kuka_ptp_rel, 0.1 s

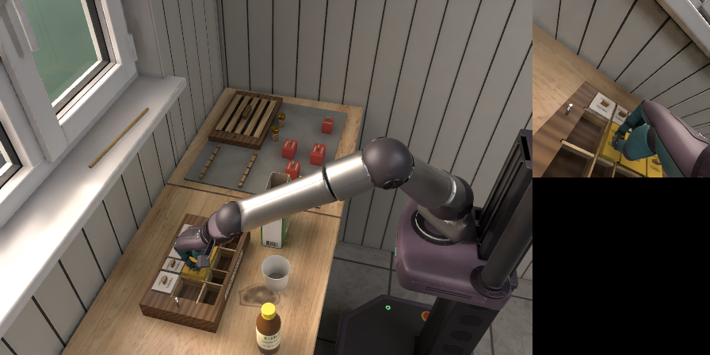R joints -46 48 -28 77 -2 27 38, 655 276 87, 2 0 -100, 100 -7 2, 0, tips 15 35 125, 17 51 125, 6 45 63, -10 43 56, -22 41 51. Torso joints 681. Base. Camera 284 886 1052, 20 -70 -69, -96 -27 -1

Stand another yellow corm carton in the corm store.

GRIP(0.4)
SET_thumb({thumb_x 0.0, thumb_y -5.1, thumb_z 1.0})
SET_index({index_x 0.0, index_y 2.0, index_z 0.0})
